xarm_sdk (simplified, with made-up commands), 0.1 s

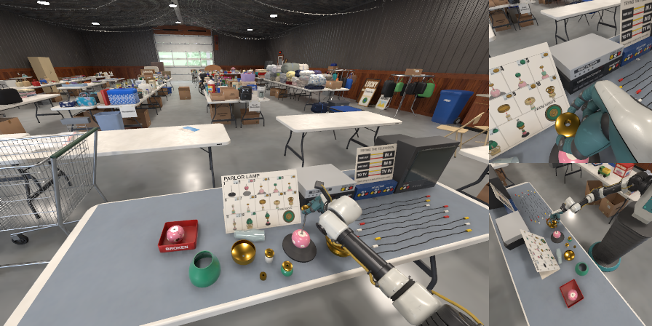R 529 -527 989, 56 31 -77, 49 -87 1, 23, tips 15 20 124, 15 71 125, 6 45 62, -10 42 56, -22 42 51. Base. Camera 80 -43 1530, 81 -35 -47, -40 -92 0
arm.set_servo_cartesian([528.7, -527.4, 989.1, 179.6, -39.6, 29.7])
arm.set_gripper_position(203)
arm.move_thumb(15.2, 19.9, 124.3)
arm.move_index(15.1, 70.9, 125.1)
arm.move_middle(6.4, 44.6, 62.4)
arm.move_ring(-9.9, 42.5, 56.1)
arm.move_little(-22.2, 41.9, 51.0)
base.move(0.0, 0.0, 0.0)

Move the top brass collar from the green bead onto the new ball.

arm.set_servo_cartesian([528.5, -527.4, 984.2, 178.8, -38.8, 30.1])
arm.set_gripper_position(66)
arm.move_thumb(16.0, 34.1, 121.1)
arm.move_index(16.9, 56.7, 122.0)
arm.move_middle(6.4, 44.6, 62.3)
arm.move_ring(-10.0, 42.6, 56.0)
arm.move_little(-21.9, 41.9, 50.9)
base.move(0.1, 0.1, 0.0)
